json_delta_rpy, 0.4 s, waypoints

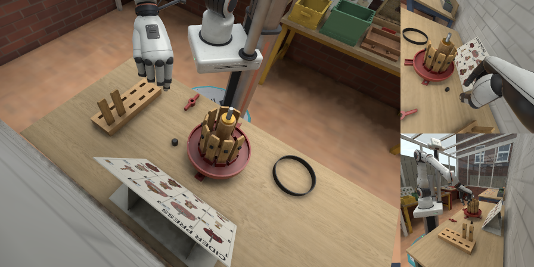R 355 409 272, 0 6 -100, -6 100 6, 11, tips 21 43 177, 22 90 178, 9 62 106, -14 57 94, -30 56 84. Base. Camera 383 941 783, -18 -51 -84, -98 20 8

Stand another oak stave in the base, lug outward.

{"arm": {"position": {"x": 117.4, "y": -45.2, "z": -19.5}, "rotation": {"roll": -2.4, "pitch": 0.0, "yaw": 24.5}, "thumb": {"thumb_x": 0.1, "thumb_y": -0.1, "thumb_z": 0.0}, "index": {"index_x": 0.0, "index_y": -1.1, "index_z": -0.1}, "middle": {"middle_x": -0.1, "middle_y": 0.1, "middle_z": 0.2}, "ring": {"ring_x": 0.0, "ring_y": 0.1, "ring_z": 0.5}, "little": {"little_x": 0.4, "little_y": 0.0, "little_z": 0.0}}, "base": {"forward": -0.1, "left": 0.0, "turn_left": 0.0}}
